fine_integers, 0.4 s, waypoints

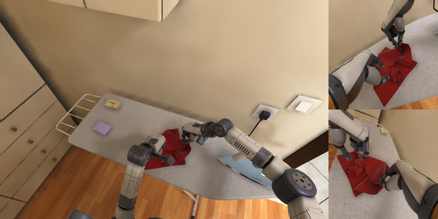R 454 207 948, -23 12 -97, 47 88 0, 0, tips 11 41 124, 19 50 125, 7 45 63, -10 43 56, -22 42 51. L 366 292 952, 6 -14 -99, -100 -6 -5, 12, tips 15 -27 124, 15 -66 126, 7 -43 74, -10 -40 66, -21 -39 60. Camera 73 179 1664, 58 21 -79, 35 -94 1
45398,20706,94831,-6993,-28038,-929,0,1098,4150,12420,1929,5000,12541,659,4485,6283,-1001,4292,5591,-2186,4180,5104,36619,29234,95201,22377,-21069,2162,1243,1514,-2723,12416,1542,-6588,12561,659,-4343,7390,-975,-4006,6590,-2114,-3919,5961

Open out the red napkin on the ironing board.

45403,20705,94827,-6997,-28038,-921,61,1625,5590,11833,1940,3449,11887,661,4458,6292,-1012,4318,5568,-2125,4096,5163,33976,30817,95103,17485,-26694,629,1202,1511,-2732,12416,1536,-6565,12560,648,-4280,7349,-981,-4048,6569,-2055,-3919,5877
